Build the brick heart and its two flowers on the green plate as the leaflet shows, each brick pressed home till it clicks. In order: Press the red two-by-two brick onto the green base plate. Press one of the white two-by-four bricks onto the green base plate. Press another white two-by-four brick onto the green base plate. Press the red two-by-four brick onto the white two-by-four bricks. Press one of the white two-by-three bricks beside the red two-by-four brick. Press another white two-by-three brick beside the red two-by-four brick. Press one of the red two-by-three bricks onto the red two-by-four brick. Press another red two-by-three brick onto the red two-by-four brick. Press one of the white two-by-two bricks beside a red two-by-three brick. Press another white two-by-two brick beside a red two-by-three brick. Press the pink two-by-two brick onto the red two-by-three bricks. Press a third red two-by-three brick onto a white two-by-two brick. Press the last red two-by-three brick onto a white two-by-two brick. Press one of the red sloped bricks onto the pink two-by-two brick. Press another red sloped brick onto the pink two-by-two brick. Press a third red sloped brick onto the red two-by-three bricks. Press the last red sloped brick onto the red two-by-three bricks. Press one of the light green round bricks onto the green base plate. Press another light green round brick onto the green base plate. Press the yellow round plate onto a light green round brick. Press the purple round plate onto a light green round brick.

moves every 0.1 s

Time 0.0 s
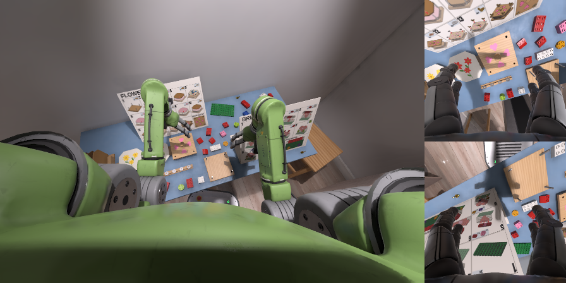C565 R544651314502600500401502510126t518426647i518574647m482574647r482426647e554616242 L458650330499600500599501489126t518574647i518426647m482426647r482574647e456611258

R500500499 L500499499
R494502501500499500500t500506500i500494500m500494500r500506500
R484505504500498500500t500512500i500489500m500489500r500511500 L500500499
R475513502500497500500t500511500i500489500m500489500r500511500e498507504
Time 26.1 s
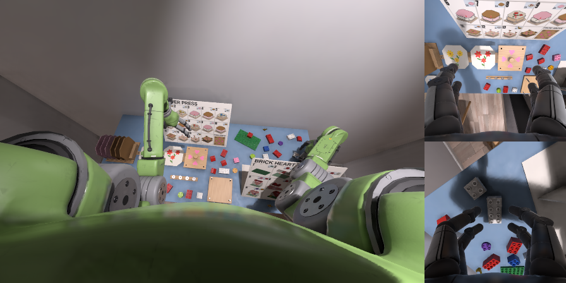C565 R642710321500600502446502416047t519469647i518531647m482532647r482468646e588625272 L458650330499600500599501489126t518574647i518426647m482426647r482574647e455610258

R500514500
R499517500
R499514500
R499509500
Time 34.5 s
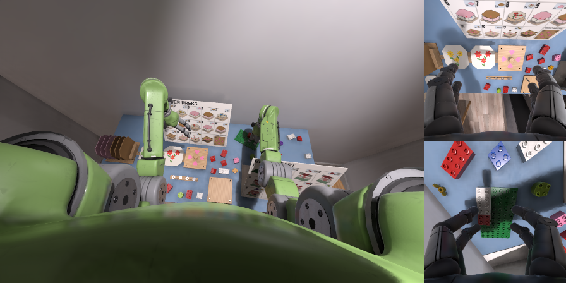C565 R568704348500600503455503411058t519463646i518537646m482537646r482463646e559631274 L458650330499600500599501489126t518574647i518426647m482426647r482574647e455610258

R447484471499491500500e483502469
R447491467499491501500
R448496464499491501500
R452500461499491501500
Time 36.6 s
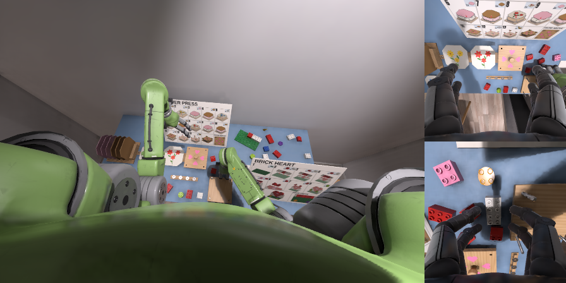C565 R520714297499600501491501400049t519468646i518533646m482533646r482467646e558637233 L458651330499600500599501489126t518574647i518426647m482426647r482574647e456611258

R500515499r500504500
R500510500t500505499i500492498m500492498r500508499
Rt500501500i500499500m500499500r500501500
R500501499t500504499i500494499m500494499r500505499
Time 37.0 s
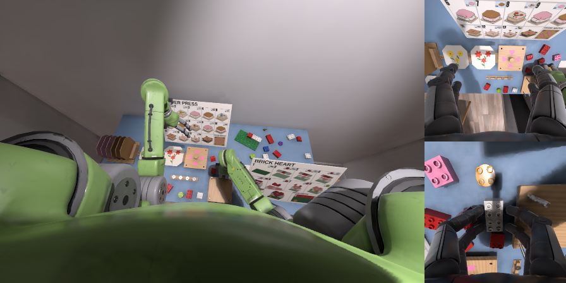C565 R520719297499600501491501400038t519473646i518527645m482527646r482472645e558638234 L458651330499600500599501489126t518574647i518426647m482426647r482574647e456611258

Rt500498501i500502501m500503501r500499501
hold
Rt500501501i500499501m500499501r500500501
R500500499501501500500t500508500i500492500m500491500r500507500
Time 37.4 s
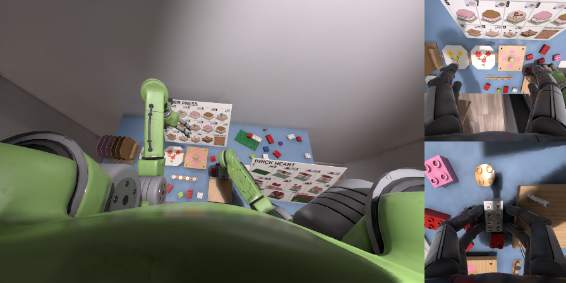C565 R520719297499600502491502400040t519472647i518527646m482528646r482472646e558638234 L458651330499600500599501489126t518574647i518426647m482426647r482574647e456611258

R500501499t500512500i500488500m500488500r500511500
Rt500512500i500488500m500489500r500511500
Rt500501499i500498499m500498499r500501499
Rt500504498i500492497m500493497r500506498
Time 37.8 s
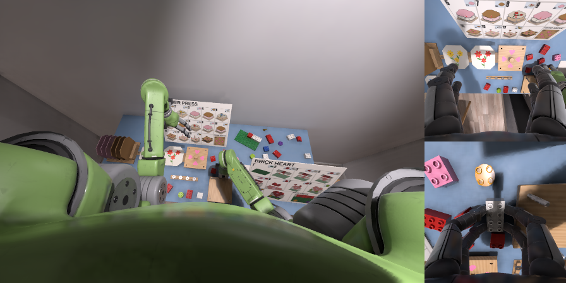C565 R520719297499600503490502401028t519478648i518522648m482522648r482477647e558638233 L458651330499600500599501489126t518574647i518426647m482426647r482574647e456611258

R500500499t500508496i500487495m500487495r500511496
R500489500t500510496i500486495m500487495r500513495
R500479500
R500477501r500512496
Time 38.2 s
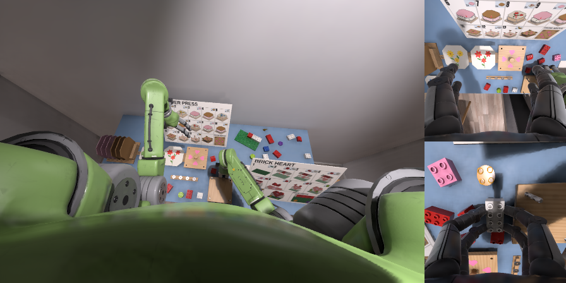C565 R520714297499600503490502401027t519479646i518521646m482520646r482478646e559637232 L458651330499600500599501489126t518574647i518426647m482426647r482574647e456611258

R501480503500501500500
R504483508500503500500
R508485514500504499500
R514486523500505499500
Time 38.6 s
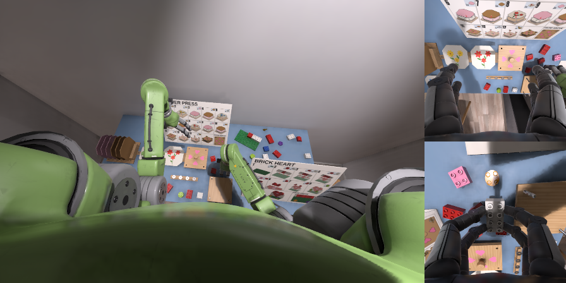C565 R521708300499600503487503401027t519479646i518521646m482520646r482478646e557636234 L458651331499600500599501489126t518574647i518426647m482426647r482574647e456611258

R518487533500506500500
R521489541500507500500
R523491547500508499500
R525494551500509499500
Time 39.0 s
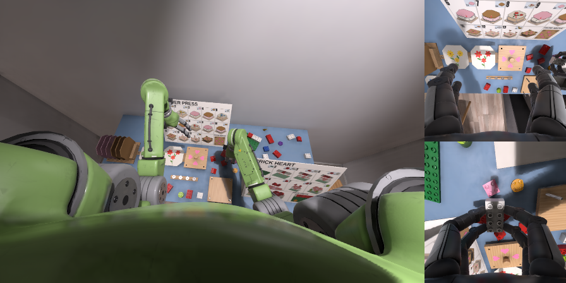C565 R531702319499600502476502403027t519479646i518521646m482520646r482478646e553635246 L458651330499600500599501489126t518574647i518426647m482426647r482574647e456611258

R525497553500509500500
R526499553501509500500
R526499552501509499500
R526501552501509499500
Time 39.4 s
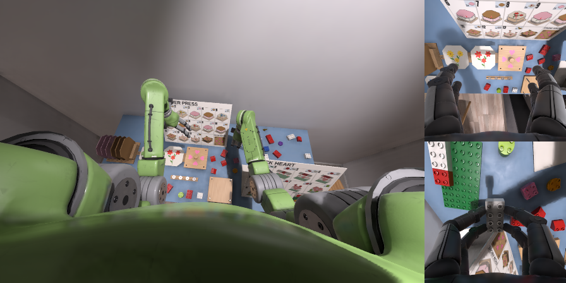C565 R542702342499600502463501407027t519479646i518521646m482520646r482478646e551633267 L458651330499600500599501489126t518574647i518426647m482426647r482574647e456611258

R525505550501509499500
R521507544501508499500
R517508536501507499500
R512508527502505500500
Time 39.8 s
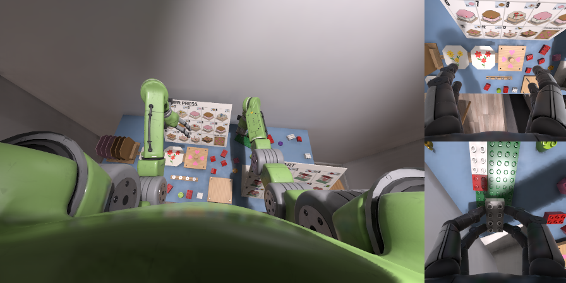C565 R552705361500600501452501412027t519479646i518521646m482520646r482478646e553626287 L458651330499600500599501489126t518574647i518426647m482426647r482574647e456611257

R508509518502504500500
R505512511
R503514506501502500500
R501516502
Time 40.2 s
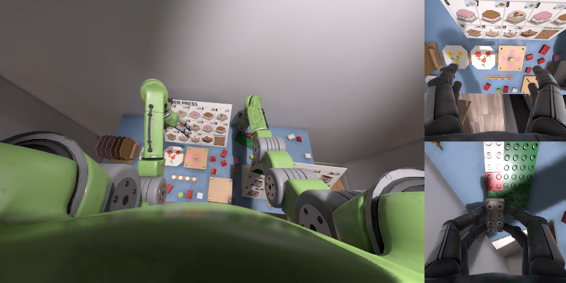C565 R555710368500600502448502415027t519479646i518521646m482520646r482478646e555622296 L458651330499600500599501489126t518574647i518426647m482426647r482574647e456611257

R500516499
R500510498
hold
hold
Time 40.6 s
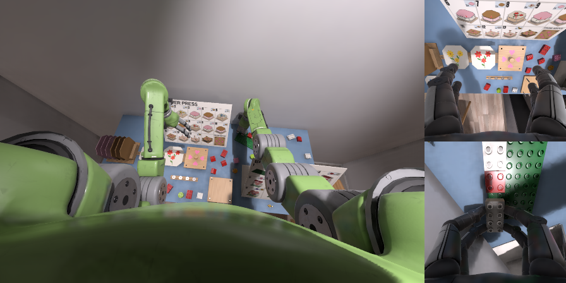C565 R555715368500600502448502415026t519479646i518521646m482520646r482478646e555621297 L458651330499600500599501489126t518574647i518426647m482426647r482574647e456611257

hold
hold
hold
R500499500
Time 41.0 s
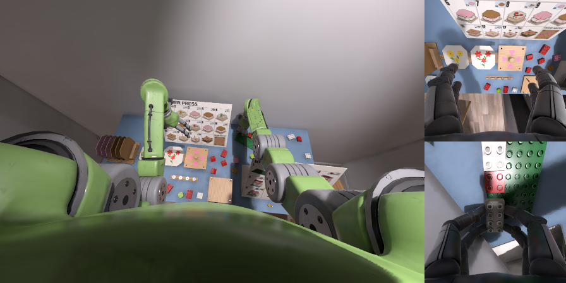C565 R555715368500600503448502415026t519479646i518521646m482520646r482478646e555621297 L458651330499600500599501489126t518574647i518426647m482426647r482574647e456611257

hold
hold
hold
R503500495500499500500t500515494i500477490m500479491r500521492
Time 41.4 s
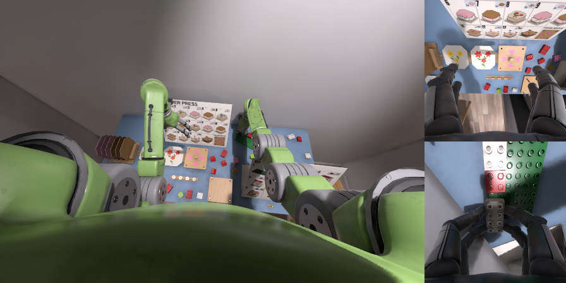C565 R555715368500600503448502415026t519479646i518521646m482520646r482478646e555621298 L458651330499600500599501489126t518574647i518426647m482426647r482574647e456611257

R507502493500498500500t500524490i500466483m500467484r500533485
R506503494t500525488i500464481m500465482r500535483
R503502497
R502502498
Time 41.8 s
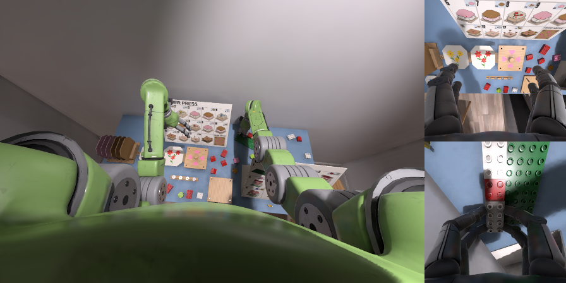C565 R557716366500600503449502414025t519480646i518521646m482520646r482479646e556622296 L458651330499600500599501489126t518574647i518426647m482426647r482574647e456611258

R501501499
hold
R500500499
hold
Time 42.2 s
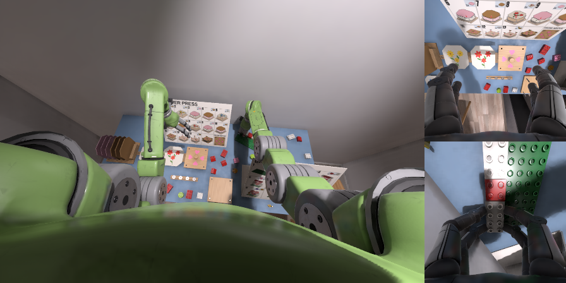C565 R557717366500600502449502414025t519480646i518521646m482520646r482479646e556622296 L458651330499600500599501489126t518574647i518426647m482426647r482574647e456611257

R500500498
hold
hold
R500500498500499500500
hold
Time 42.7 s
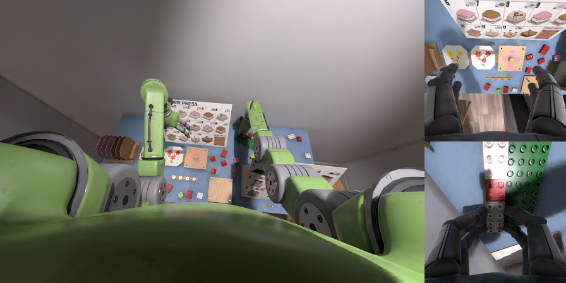C565 R557717366500600502450502413025t519480646i518521646m482520646r482479646e556622296 L458651330499600500599501489126t518574647i518426647m482426647r482574647e456611257

R500501497
hold
hold
R500501499
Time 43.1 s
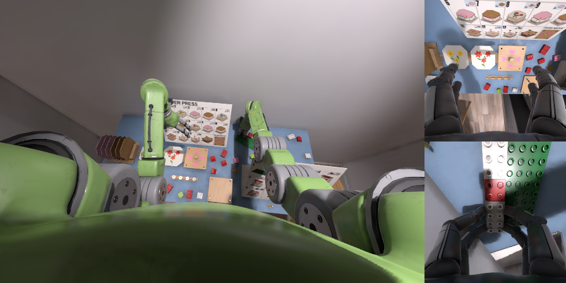C565 R557717366500600503450502413025t519480646i518521646m482520646r482479646e556622296 L458651330499600500599501489126t518574647i518426647m482426647r482574647e456611258

hold
R499501499
hold
R500502498
R500503498
R500504498
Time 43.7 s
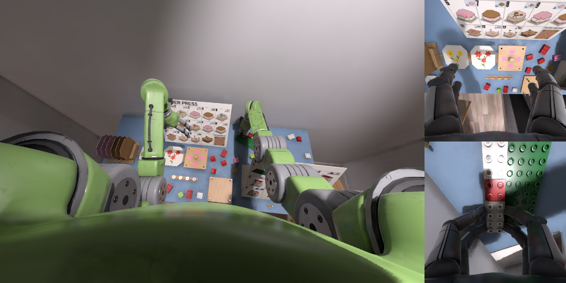C565 R557717366500600503450502413025t519480646i518521646m482520646r482479646e556622297 L458651330499600500599501489126t518574647i518426647m482426647r482574647e456611258

R500507498
R500510499
R500512499
R501513499
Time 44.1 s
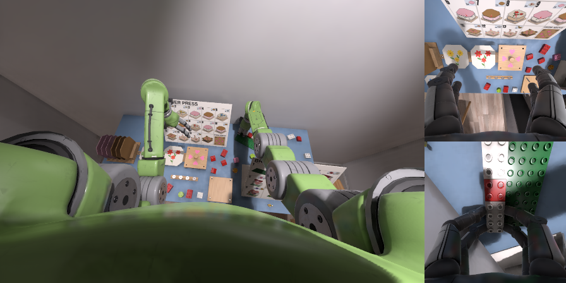C565 R557718368500600503450503413025t519480645i518521645m482520645r482479645e556620301 L458651331499600501599501489126t518574647i518426647m482426647r482574647e456611259

R501511498500500500500
R500511498
hold
hold
